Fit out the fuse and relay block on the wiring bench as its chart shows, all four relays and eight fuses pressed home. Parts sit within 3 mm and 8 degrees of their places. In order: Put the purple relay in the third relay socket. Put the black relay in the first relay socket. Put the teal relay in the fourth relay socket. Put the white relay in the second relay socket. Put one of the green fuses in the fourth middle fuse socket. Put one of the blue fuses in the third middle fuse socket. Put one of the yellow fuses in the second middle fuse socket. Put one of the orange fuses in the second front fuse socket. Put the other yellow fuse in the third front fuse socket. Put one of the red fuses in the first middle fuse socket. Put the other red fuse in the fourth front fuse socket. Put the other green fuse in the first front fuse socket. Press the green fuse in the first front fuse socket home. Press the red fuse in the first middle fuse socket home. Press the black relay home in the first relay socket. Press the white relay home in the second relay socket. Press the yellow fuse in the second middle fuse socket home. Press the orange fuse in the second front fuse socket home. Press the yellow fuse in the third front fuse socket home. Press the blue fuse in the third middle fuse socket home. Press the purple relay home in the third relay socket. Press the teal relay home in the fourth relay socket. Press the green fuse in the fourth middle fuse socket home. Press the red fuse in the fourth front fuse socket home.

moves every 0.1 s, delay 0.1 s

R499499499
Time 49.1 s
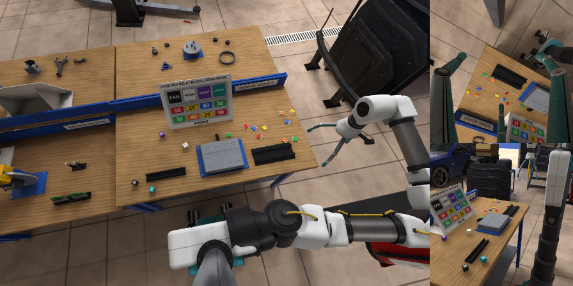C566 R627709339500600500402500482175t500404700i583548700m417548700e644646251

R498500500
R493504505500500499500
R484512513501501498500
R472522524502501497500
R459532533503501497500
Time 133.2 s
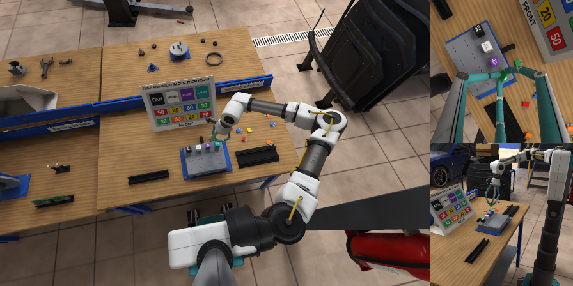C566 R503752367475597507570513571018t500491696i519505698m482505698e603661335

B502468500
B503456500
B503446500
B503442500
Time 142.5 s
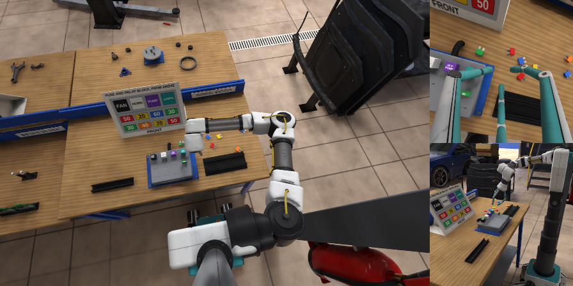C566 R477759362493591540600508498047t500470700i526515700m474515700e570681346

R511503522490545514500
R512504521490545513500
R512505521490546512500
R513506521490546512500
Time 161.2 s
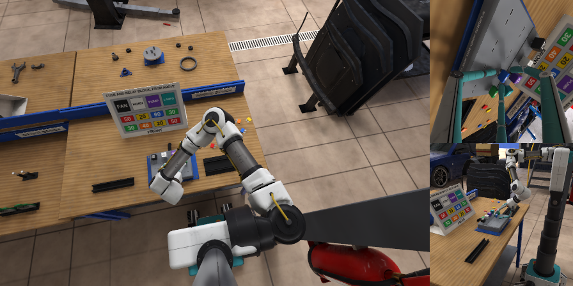C566 R448771335485574565487433573043t500477698i526516699m474515699e507663341

R500481500t500485502m501500500
R501479500t500495501i499500500m501500500
R505477505499506503500t500510498i493496498m506497499
R510479510497513507500t500517496i488493496m511494497
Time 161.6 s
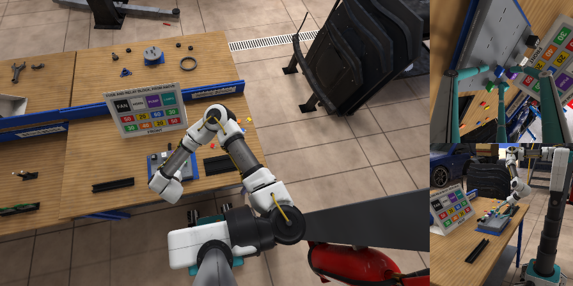C566 R449766336485574565487433573054t500460701i526515700m474515699e509659342

R514484514495522512500t500503499i502501500m499500500
R517488516494530516500t500499501i505503502m496502502
R518493517494536519500i507504502m494503502
R519496518494540521500
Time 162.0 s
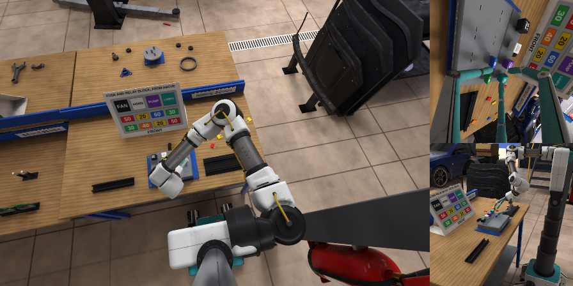C566 R453760340490576564510437577043t500469699i523513699m477513699e516658345

R519498519496542521500
R520499519497542521500
R519499519499543521500
R519498520500543520500
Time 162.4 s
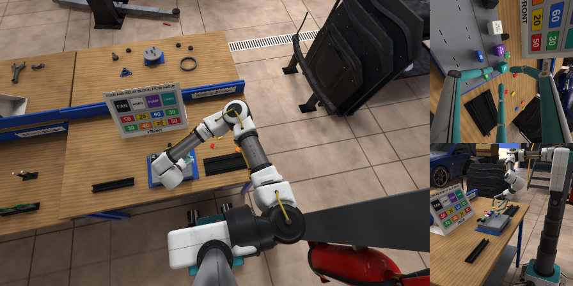C566 R460760346500579562557449564045t500470700i525514699m475514700e526665348

R519499519501543520500
R520499519503543519500e520517502
R520500519504543519500e514507502
R520501520506543519500e508496502
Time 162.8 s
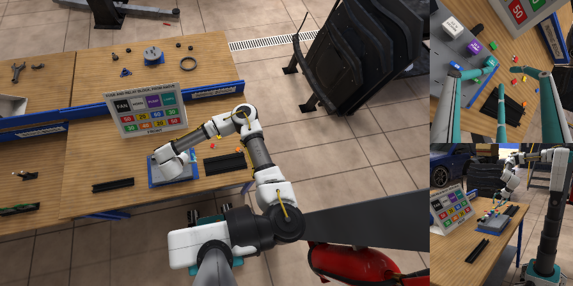C566 R468760352512580558591467527046t500470700i525515699m475514700e534672349

R519500520507543519500e507495502
R519501519508544518500e505493502
R520502518510544517500e506500501
R520503518511543517500e506499501
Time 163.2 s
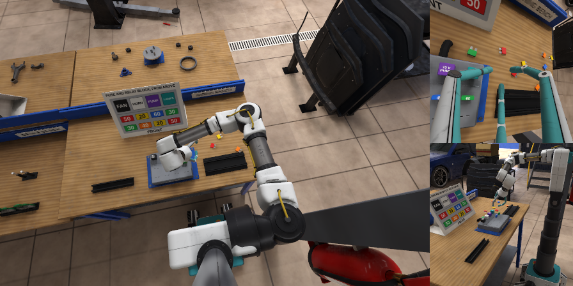C566 R475759358523580555597488478046t500470700i525515699m475514700e536670349

R520504518513543517500e505501500
R519505519514543517500e503497501
R519505519515542516500e501497500
R519506519517542515500e502501500
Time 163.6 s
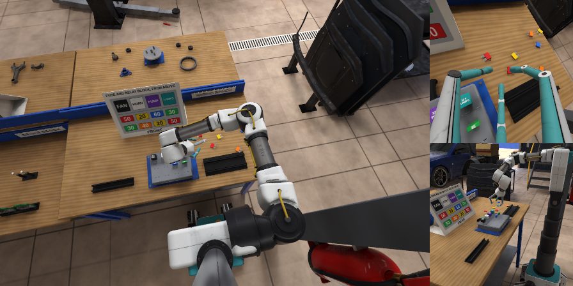C566 R483761365534579552574511434046t500470700i525515699m475514700e538670350

R519506518518541515500e499500500
R519508518519541515500e501505500
R519509519521541514500e498503499
R520510519522541514500e497505499
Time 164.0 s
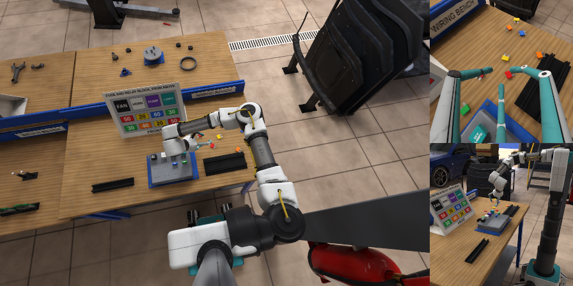C566 R489763370543576548539533414046t500470700i525515699m475514700e538670350

R519512518523540513500e496509498
R518513517524539513500e497514498
R517515516526538512500e493512497
R516517515527537511500e491514496
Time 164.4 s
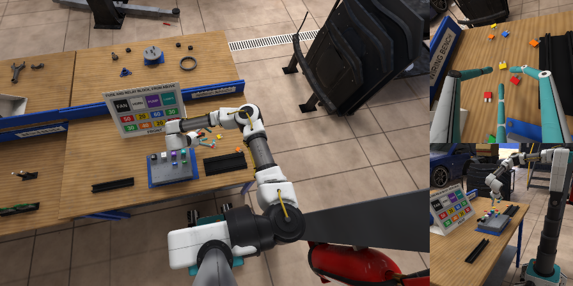C566 R497767376553572544491557418046t500470700i525515699m475514700e537673349

R513518513525533510500e490517495
R510519510523528509500
R508519507517520506500
R506518505511513504500
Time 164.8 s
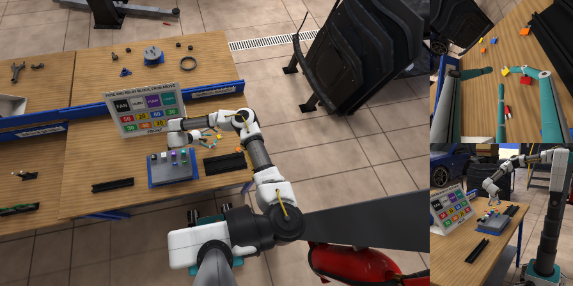C566 R503773382563567540452574453046t500470700i525515699m475514700e534678347

R503512502
R501506501
hold
hold
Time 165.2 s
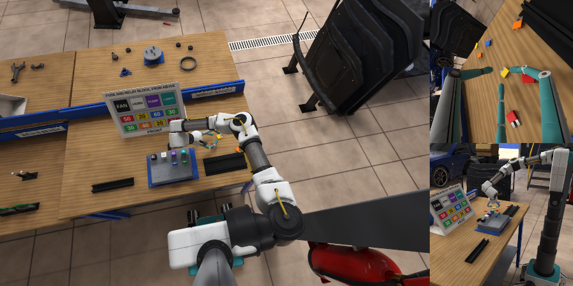C566 R505778383565565539445576466046t500470700i525515699m475514700e532682346

hold
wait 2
R507503503500502500500
R514507508500503500500
R517512510500504500500
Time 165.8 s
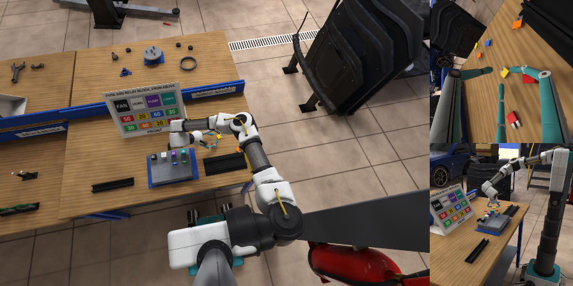C566 R506778384565565539444576466046t500470700i525515699m475514700e533683346

R515514509
R509514506
R504512502t500503500i498499500m503498500
R501509500t500508500i493496500m508496500
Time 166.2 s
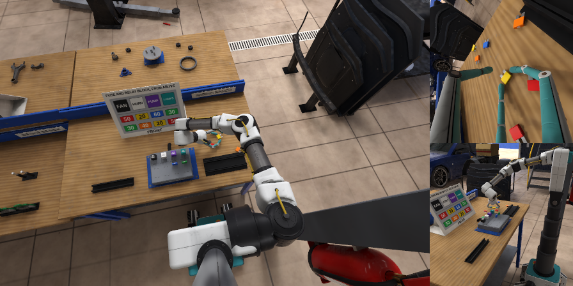C566 R511783387566565537443576468045t500470700i525515699m475514700e535685346

R500505499t500503500i499499500m501499500
R500504499t500505499i493497499m507497499
Rt500509498i488495497m512495497
R500503499t500513496i484493495m516493495
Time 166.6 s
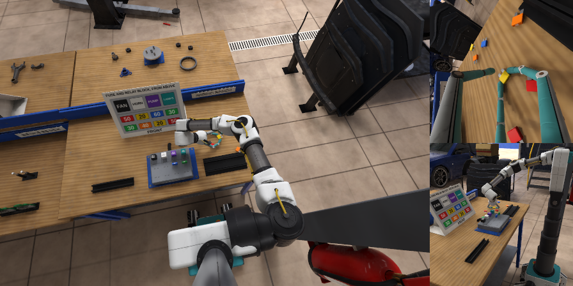C566 R511785387566565537443576468030t500478699i520508699m481508699e534687346

hold
hold
hold
R500496499
R500492499
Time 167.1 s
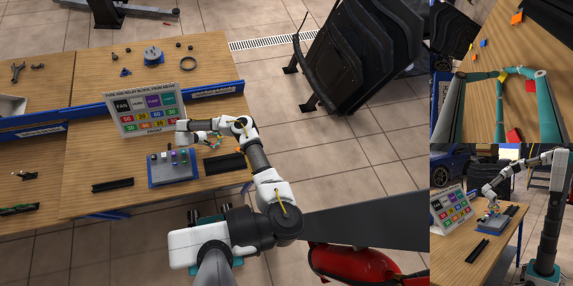C566 R511786387566565537443576468020t500489695i519505698m482504698e534687345

R500485500
R499478499t500500501
R499472499
R499471498
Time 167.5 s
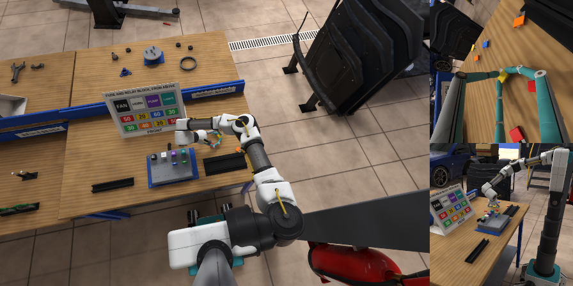C566 R511782387566565537443576468020t500489696i519505698m482504698e536685346

R499478498
hold
R500495499
hold
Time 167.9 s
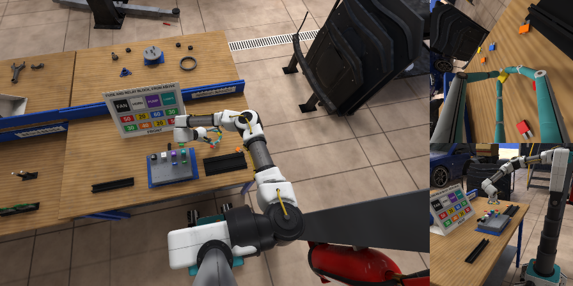C566 R511775387566565537443576468020t500489696i519505698m482504698e538680348

hold
hold
R497490497498497499500
R494481495494492498500
R489475492488484496500
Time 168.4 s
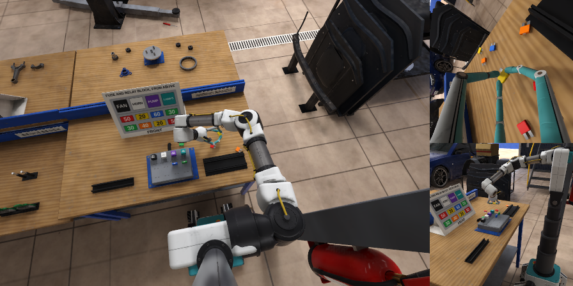C566 R511775387566565537444576467020t500489696i519505698m482504698e538680348

R486475488482477494500
R482476484477470491500
R478478481474466490500
R475480478474463489500
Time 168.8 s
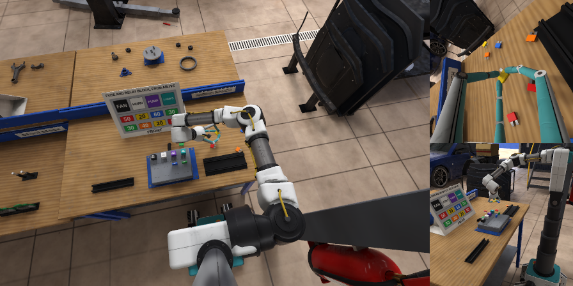C566 R506767384561568540458571443020t500489696i519505698m482504698e539673349

R473483477474462488500
R472485476476461487500
R471487477477460487500
R470489477478460487500
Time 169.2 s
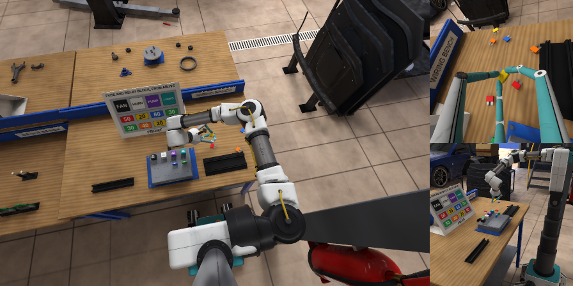C566 R498762377553573544498552415020t500489696i519505698m482504698e537665350

R471490476479459486500
R470491476481459485500
R470492475482458485500e483482497
R471494475483458485500e483482497
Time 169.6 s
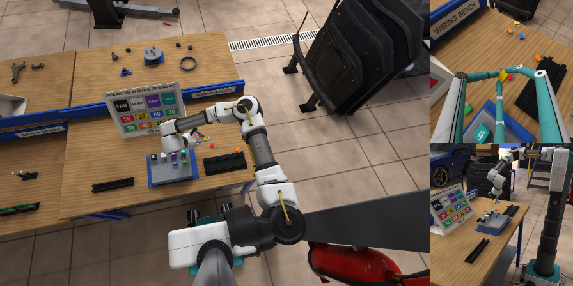C566 R487759370543577548545528415020t500489696i519505698m482504698e533660349

R472495475484457484500
R473496476486457484500
R472496476488457483500
R472497475489457483500
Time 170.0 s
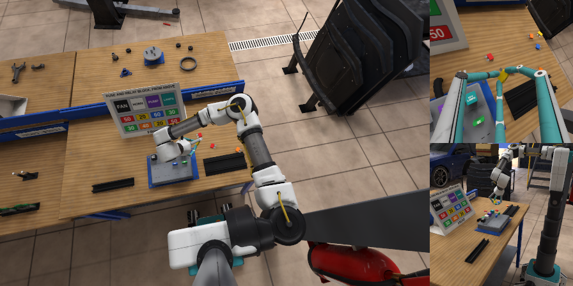C566 R478758363532579552583502444020t500489696i519505698m482504698e527655348

R470497474490456482500
R470498474492456482500
R470499475493456482500
R470500475495457481500
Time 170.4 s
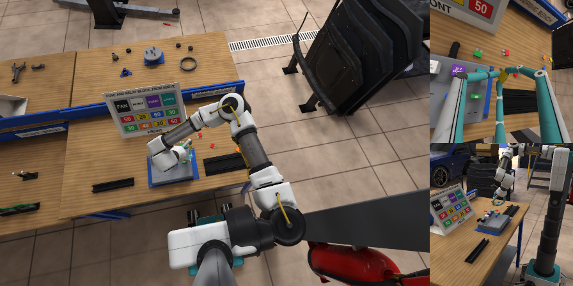C566 R468758355521580556598480492020t500489696i519505698m482504698e520651346

R470501476496457480500
R470502475498457480500
R470502475499456480500e479501490
R472503475500457479500e486511494
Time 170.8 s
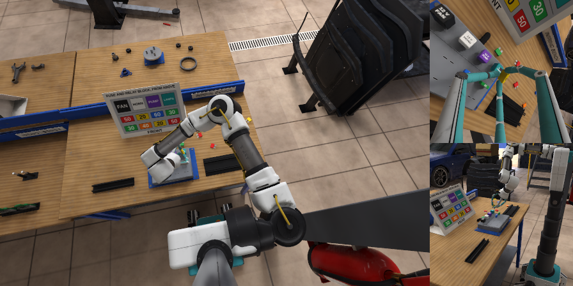C566 R457758348510579560583460539020t500489696i519505698m482504698e511647342

R473505476501457479500e489518496
R473506476503457478500e490524497
R472508477505458478500e490530498
R473510477506460479500e492534497
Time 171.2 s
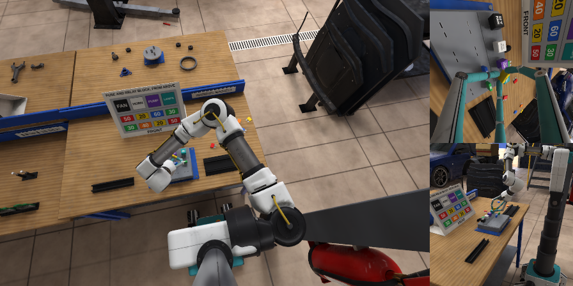C566 R447759341499578563543444571020t500489696i519505698m482504698e506650340

R475512480506463481500e493532496
R479515483506471485500e492529495
R483518486505479489500e491525494
R489518491e494522495
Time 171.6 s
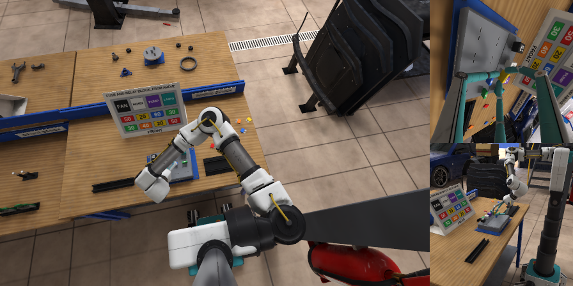C566 R438763335489575565497435576020t500489696i519505698m482504698e503661338

R494515495e500520498
R498511497500498499500e504518500
R499507499e507516502
Re506511502
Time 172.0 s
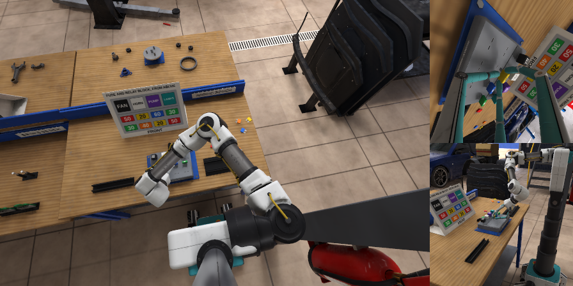C566 R436768333486574565486433573020t500489696i519505698m482504698e502668337

hold
hold
hold
hold
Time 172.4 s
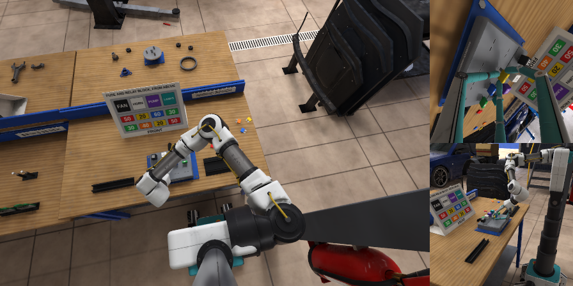C566 R435769333486574565486433573020t500489696i519505698m482504698e503671338

R500499499
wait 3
R501500499
R501501500
R501503500
R501504500
R500505499
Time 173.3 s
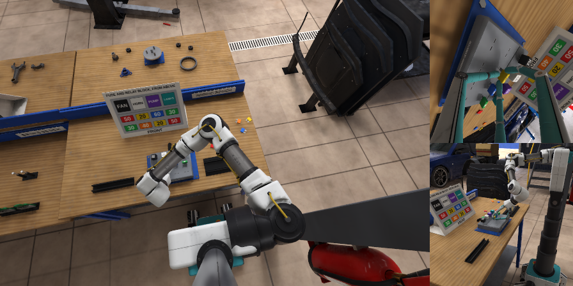C566 R436770333486575565486433573020t500489696i519505698m482504698e503671338

R500505499
R500505499
hold
R499502499
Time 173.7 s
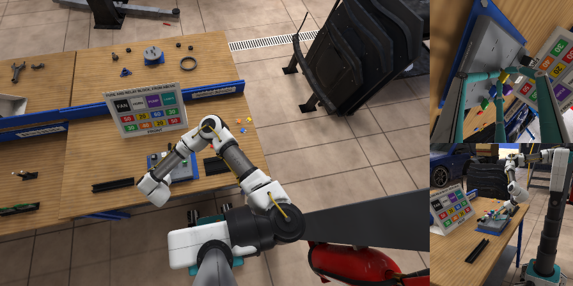C566 R436771333486574565486433573020t500489696i519505698m482504698e503672338

hold
hold
hold
R500501499
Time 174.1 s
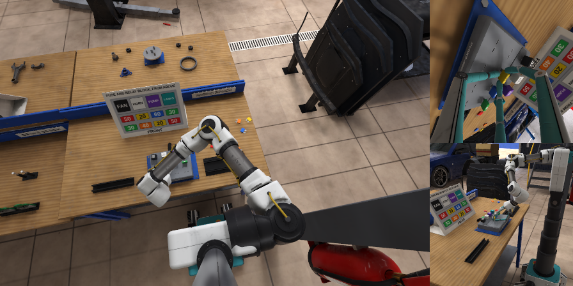C566 R436772333486574565486433573020t500489696i519505698m482505698e503673337

R500502498i486498497
R500504497t500495501i491501498m509500498
Rt500487502i500506500m499506500
R500502498t500483503i506508501m493509501
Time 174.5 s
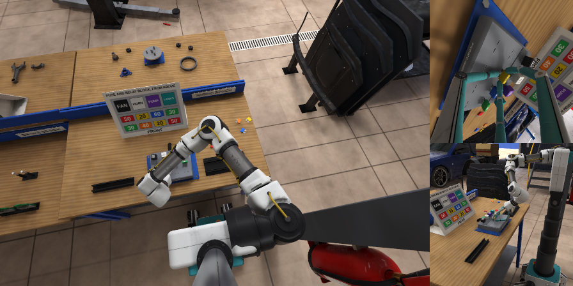C566 R436772333486574565486433573023t500486697i519507698m482507698e503673337

R500499498t500483503i507507501m492507501
R500495497t500481504i506505501m494505501
R500492497t500479504i502502501m498502501
R500488498t500479504
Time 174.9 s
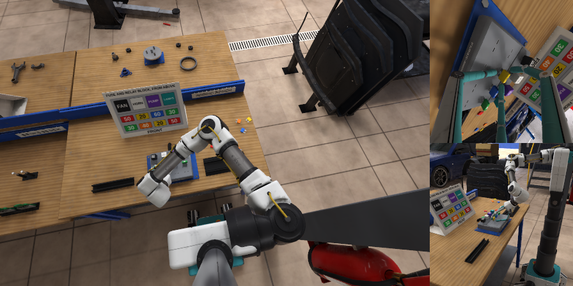C566 R436771333486574565486433573041t500479697i526515699m474515699e503673337

R499485500t500481503i499499500m500499500
R500482501t500485503
R501479502500501500500t500495501m501499500
R510479509499503502500t500510498i494497499m507497499
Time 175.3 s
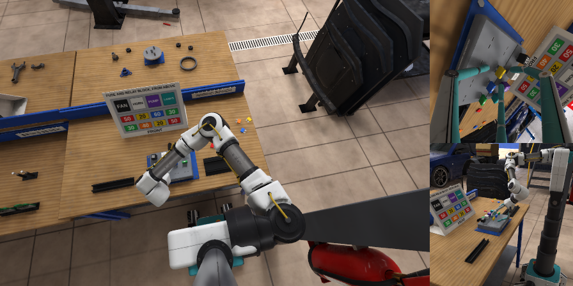C566 R436766333486575565486433573054t500459701i526515699m474515700e503669338

R521480517496507505500t500518496i489493497m512493497
R534483528492512509500t500503499i501501500m499501500
R544486536489517512500t500500501i504502501m496502501
R552490543487522514500t500498501i507504502m493504501
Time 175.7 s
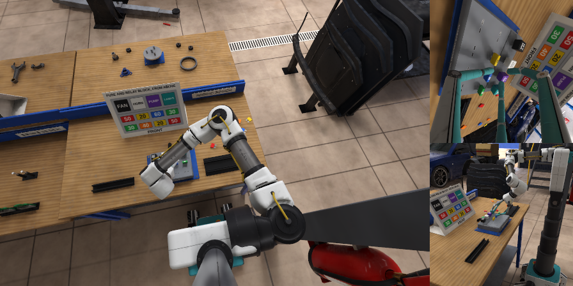C566 R444761339487577562497437578039t500471699i521512698m479512699e513665343

R556493545486524515500t500501500e591502521
R558496546486526515500m498501500
R558497546486527514500
R557497545486528513500
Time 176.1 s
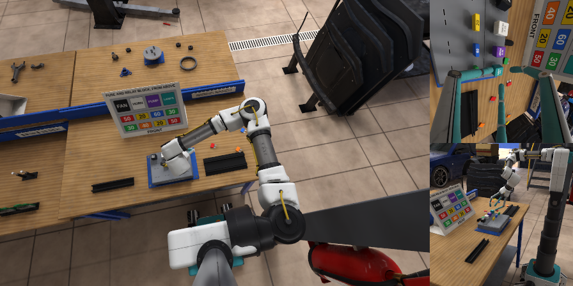C566 R461759353489584553528452583045t500471699i525515700m475514699e540664350

R555498545486528512500
R554499547486528511500
R554501548486528511500
R555503549487529510500
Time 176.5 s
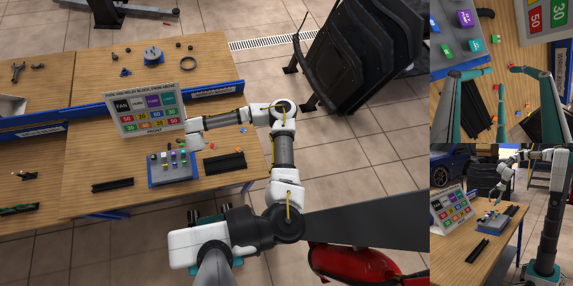C566 R480759368492591541560471575046t500471699i526515700m475514699e566665350

R556503548487530509500
R557503548487530507500
R557504548487530507500
R557506547488530506500
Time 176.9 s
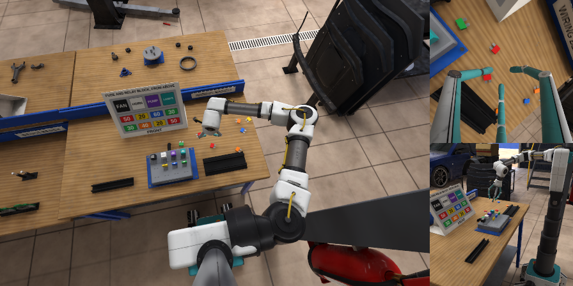C566 R498761383495596529584489553046t500471699i526515700m475514699e584667344

R556507547488530505500
R555510546488531503500e512506493
R554512546488531502500
R554516545489531501500
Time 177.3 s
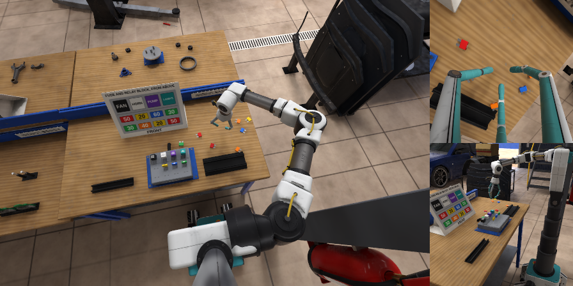C566 R517764398497599516598499522046t500471699i526515700m475514699e592670340

R553520543489531501500
R548523538491528500500
R540525532492524499500
R526524520495516499500
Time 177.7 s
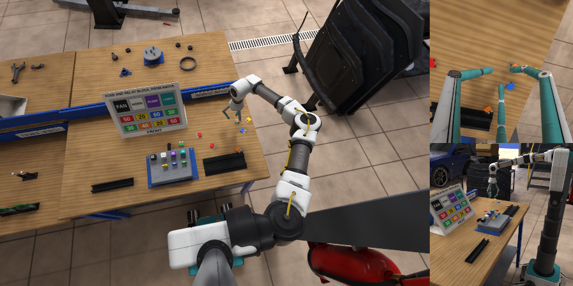C566 R534772411499600503599501488046t500471699i526515700m475514699e589674341

R515520511498510499500
R506512504
hold
R500501499
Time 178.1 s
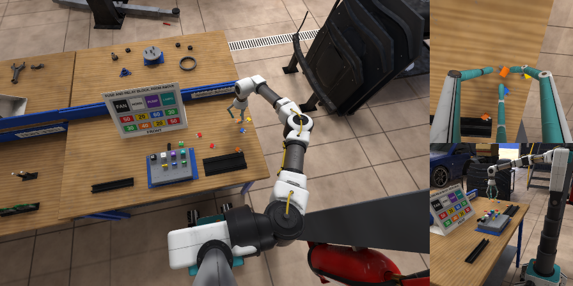C566 R539778415500600500597500477046t500471699i526515700m475514699e584679342

hold
hold
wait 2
R498503499500499500500
R497507499
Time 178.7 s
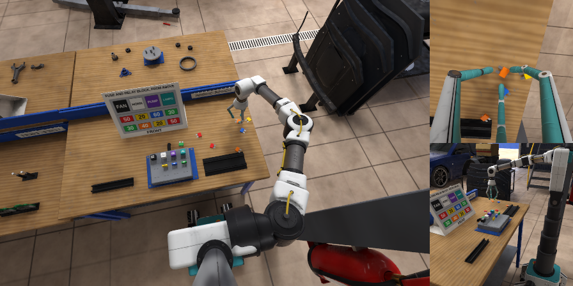C566 R540778415500600500597500477046t500471699i526515700m475514699e584679342

R497513499
R497516499500499500500
R498515499
R498512499t500502500i497498500m502499500
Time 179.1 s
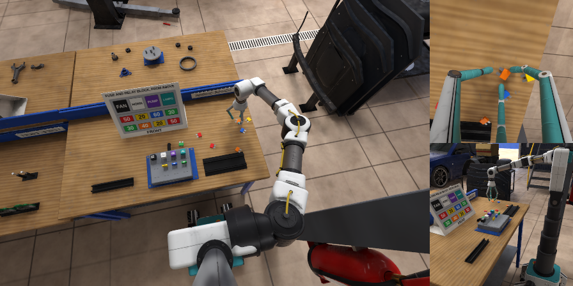C566 R539782415500600500597500478046t500471699i526515700m475514699e582681342

R498508498t500508500i492496500m507496500
R499505498t500503500i499499500m501499500
R499503498t500505499i494496498m506496499
Rt500509497i488493496m512493496
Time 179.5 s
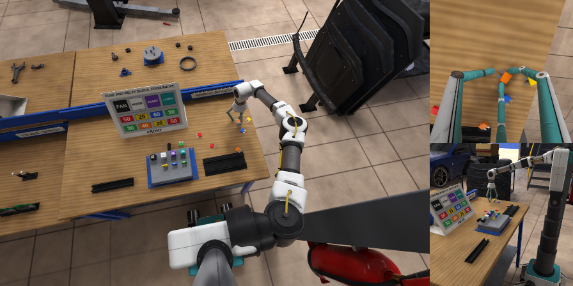C566 R539786415500600500598500478035t500476699i521512700m479512699e581683342

Rt500513497i483491495m516491495
R499500499
hold
Ri486496496
